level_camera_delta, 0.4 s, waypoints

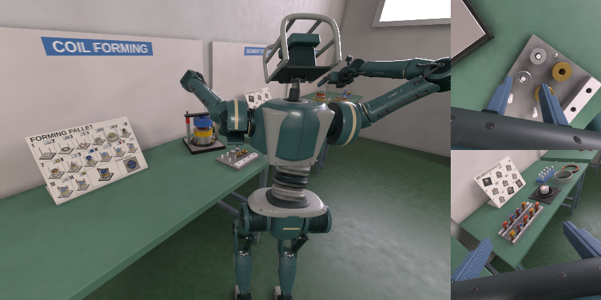R 571 155 1157, -2 47 88, 100 0 3, 110. L 61 519 1169, 6 98 16, 94 0 -35, 42. Base. Camera 599, 1 43 90, 100 -2 0

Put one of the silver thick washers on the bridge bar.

R500500500 L498544503500500500500
